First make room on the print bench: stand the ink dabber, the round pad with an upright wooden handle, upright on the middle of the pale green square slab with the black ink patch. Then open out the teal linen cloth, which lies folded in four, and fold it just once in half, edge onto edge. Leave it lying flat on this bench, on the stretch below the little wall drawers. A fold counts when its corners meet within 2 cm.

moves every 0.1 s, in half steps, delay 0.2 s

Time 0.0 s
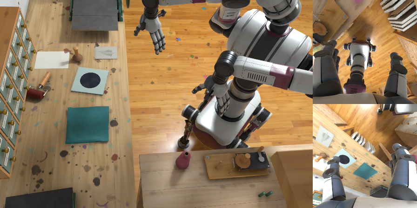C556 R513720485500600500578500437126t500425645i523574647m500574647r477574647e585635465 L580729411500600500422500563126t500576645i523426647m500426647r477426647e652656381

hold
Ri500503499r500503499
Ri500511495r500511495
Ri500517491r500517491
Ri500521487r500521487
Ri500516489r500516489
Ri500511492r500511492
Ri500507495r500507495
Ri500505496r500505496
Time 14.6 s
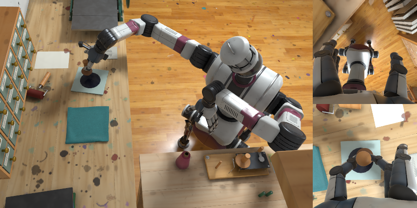C556 R437770485450587503505499600016t500481644i523584643m500515646r477579644e514746542 L580770411500600500422500563126t500576645i523426647m500426647r477426647e636702355

R503534494498500500500
R500520502
hold
hold
R502508500
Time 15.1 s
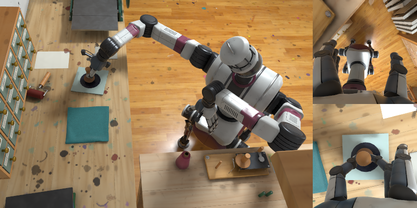C556 R440778480450587503505500600016t500481644i523584643m500515646r477578645e513746542 L580770411500600500422500562126t500576645i523426647m500426647r477426647e636702355

R502516500
hold
hold
hold
R500500502t500506498i500502499m500491497
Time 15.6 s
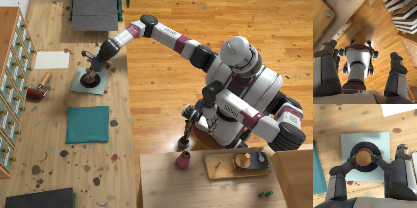C556 R441780480450587503505500600016t500481644i523584643m500515646r477578645e514747542 L580770411500600500422500562126t500576645i523426647m500426647r477426647e636702355

Rt500499500i500501500m500499500
R500500500t500498500m500501500
Rt500497500m500503500
Rt500497500i500499500m500504500
Rt500492500i500505497m500510500r500507497
Ri500512492m500510500r500515491
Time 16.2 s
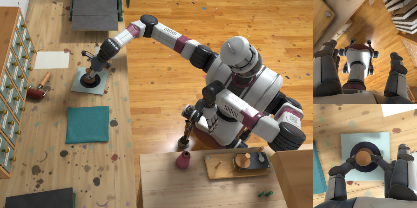C556 R441780480450587503505500600021t500478645i523585643m500517646r477578645e514747542 L580770411500600500422500563126t500576645i523426647m500426647r477426647e636702355

Rt500495500i500514490r500516491
Ri500510492r500513491
Ri500508494r500510492
Ri500507494r500505496
Ri500504497r500503497
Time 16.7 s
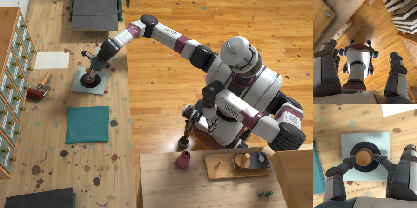C556 R441780480450587503505500600038t500471645i523596635m500527646r477596635e514747542 L580770411500600500422500563126t500576645i523426647m500426647r477426647e636702355

Ri500503497
Rr500504496
Ri500502498r500508493
R508490499
R522472499i500503497r500506494
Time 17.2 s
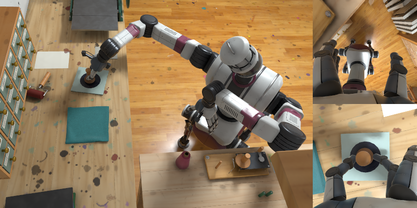C556 R441780480450587503505500600039t500471645i523600632m500528646r477596635e514747542 L580770411500600500422500562126t500576645i523426647m500426647r477426647e636702355

R535456497i500504497r500502498
R542450492
R539456485494508497500i500503498r500503498
R531470480485524492500
R528482478475538488500r500501499
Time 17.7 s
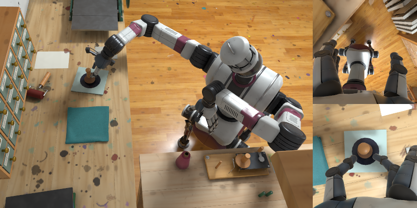C556 R447772479450587503505500600039t500471645i523602630m500528646r477601631e514746543 L580770411500600500422500562126t500576645i523426647m500426647r477426647e636702355

R526488472470544487500
R527492470466548485500
R527494466466550485500
R527496466466550485500
R526498463466550485500
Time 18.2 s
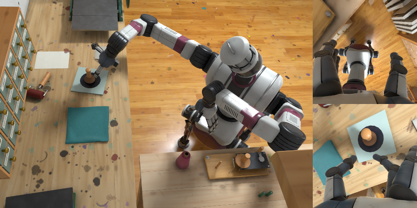C556 R455767473459591498538520591039t500471645i523602630m500528646r477603629e512744540 L580770411500600500422500563126t500576645i523426647m500426647r477426647e636702355

R523500465464550487500
R521504465466548487500
R519508464468550485500
R518510462472552484500
R516514462476554482500
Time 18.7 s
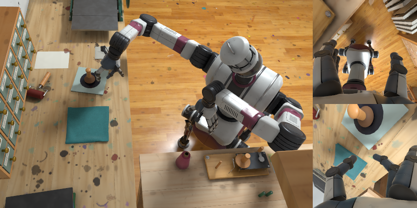C556 R462767463467593485575536555039t500471645i523602630m500528646r477603629e511743539 L580770411500600500422500563126t500576645i523426647m500426647r477426647e636702355

R512518461481556481500
R508522461481556481500
R506524460481556481500e487496476
R506526460481556481500e489498476
R504528460483556481500e489498476
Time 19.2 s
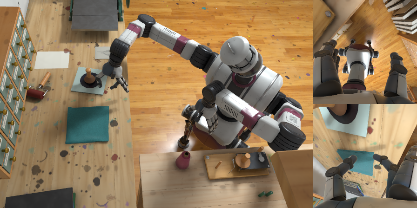C556 R466771453473594481596529504039t500471645i523602630m500528646r477603629e509740535 L580770411500600500422500563126t500576645i523426647m500426647r477426647e636702355

R504526462483556481500e489498478
R503528464482554483500
R503526466484546486500
R502518474488534488500
R502510486493522493500
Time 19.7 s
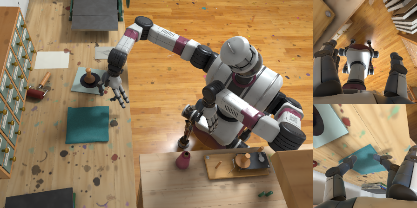C556 R467777444478595478589511457039t500471645i523602630m500528646r477603629e506740528 L580770411500600500422500563126t500576645i523426647m500426647r477426647e636702355

hold
hold
hold
hold
R486516484t500501500m500498500
R474532468t500505499i500499501m500491498r500498502
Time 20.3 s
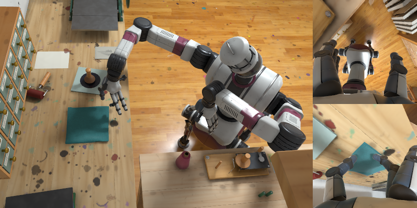C556 R467781439480595477578501437039t500471645i523602630m500528646r477603629e505740526 L580770411500600500422500562126t500576645i523426647m500426647r477426647e636702355

R473540466t500502500i500501499m500497500r500499500
R480538473t500507499i500499501m500491498r500498502
R488532484t500500501i500501499m500503501r500501499
R495530495m500503501r500504497
R498518500r500503497
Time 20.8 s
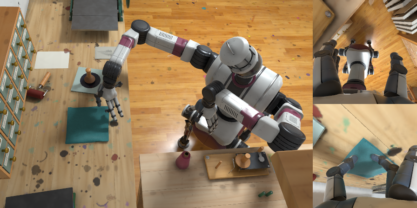C556 R462788432480595477578501437030t500474644i523601631m500522646r477600632e502739520 L580770411500600500422500563126t500576645i523426647m500426647r477426647e636702355

R500506500498500500500i500502498
Rm500503501
hold
Rt500498500m500504501
R500500500i500503497
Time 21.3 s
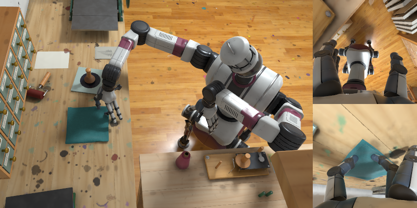C556 R462791432480595476578501437031t500474645i523601631m500523646r477603629e502740520 L580770411500600500422500562126t500576645i523426647m500426647r477426647e636702355

R500496502m500505501
R503496508
R506496513m500504501
R504500511
R501506504m500500501
R500508500t500503499i500501499m500493498r500499501
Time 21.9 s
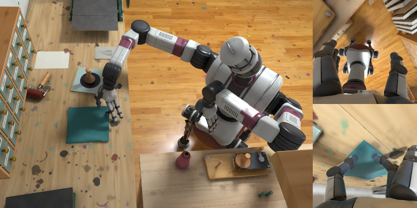C556 R463790433480595476578501437037t500473645i523601631m500527647r477603629e503740521 L580770411500600500422500562126t500576645i523426647m500426647r477426647e636702355

R500506500t500508498i500499501m500486496r500495504
Rt500513497i500495504m500480494r500494505
Rt500510498i500493505m500487496r500494505
R500502500t500505499i500493506m500495499r500494505
Rt500502501i500493505m500501502r500494505
